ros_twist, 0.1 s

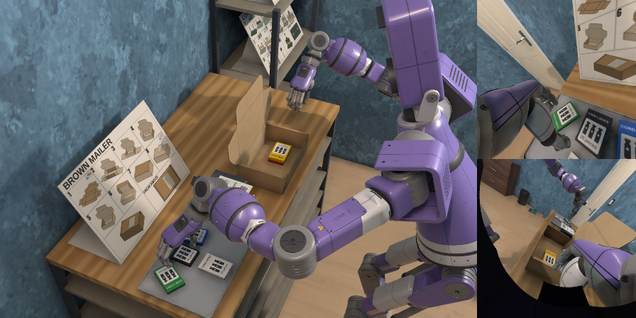R 474 -295 962, 1 6 -100, 14 99 7, 34, tips 15 22 124, 21 71 125, 4 71 125, -13 72 122. L 577 410 914, -2 -1 -100, -55 -83 1, 68, tips 15 -5 124, 21 -88 126, 3 -88 125, -12 -89 122. Base. Camera 66 1130 2067, 30 -66 -68, -91 -41 0

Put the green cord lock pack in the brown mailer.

right_twist: {linear: {x: 0.000, y: 0.000, z: 0.000}, angular: {x: 0.00, y: 0.00, z: 0.00}}
right_gripper: {position: 0.034}
right_thumb: {thumb_x: 0.000, thumb_y: 0.000, thumb_z: 0.000}
right_index: {index_x: 0.000, index_y: 0.000, index_z: 0.000}
right_middle: {middle_x: 0.000, middle_y: 0.000, middle_z: 0.000}
right_ring: {ring_x: 0.000, ring_y: 0.000, ring_z: 0.000}
left_twist: {linear: {x: 0.045, y: 0.105, z: -0.065}, angular: {x: 0.00, y: -0.01, z: 0.20}}
left_gripper: {position: 0.069}
left_thumb: {thumb_x: 0.000, thumb_y: 0.000, thumb_z: 0.000}
left_index: {index_x: 0.000, index_y: 0.000, index_z: 0.000}
left_middle: {middle_x: 0.000, middle_y: 0.000, middle_z: 0.000}
left_ring: {ring_x: 0.000, ring_y: 0.000, ring_z: 0.000}
cmd_vel: {linear: {x: 0.000, y: 0.000}, angular: {z: 0.00}}
